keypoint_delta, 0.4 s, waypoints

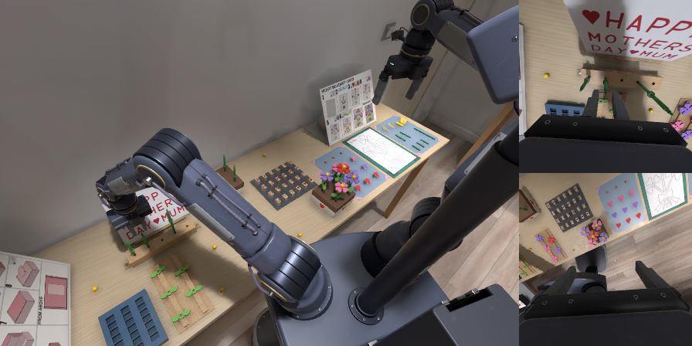R 418 402 710, 0 100 0, 95 0 30, 110. L -357 768 461, 0 100 0, 78 0 62, 24. Base. Camera 924, 3 73 69, 100 -4 0

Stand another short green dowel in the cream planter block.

R500500500 L501537500501500499501500499 B500500500
